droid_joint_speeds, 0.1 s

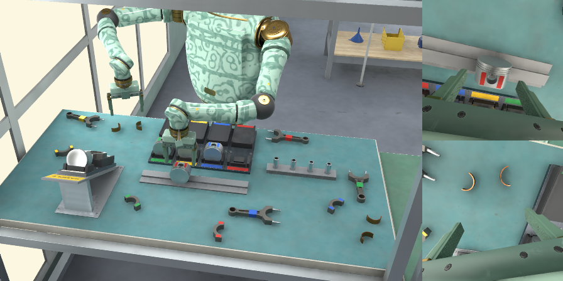R joints 89 43 -102 106 109 -91 38, 439 -198 130, -1 0 -100, -80 60 1, 110. L joints 63 26 -65 80 98 -115 114, 521 166 94, 0 0 -100, 49 -87 0, 88. Torso joints 400. Base. Camera 1541 1127 1152, -64 -51 -57, -63 78 1

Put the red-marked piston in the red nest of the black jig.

[0.00, 0.00, 0.00, 0.00, 0.00, 0.00, -0.01, 0.00, -0.17, -0.07, 0.01, -0.22, -0.30, 0.28, -0.28, 0.20, 0.000, 0.000, 0.000, 0.00]
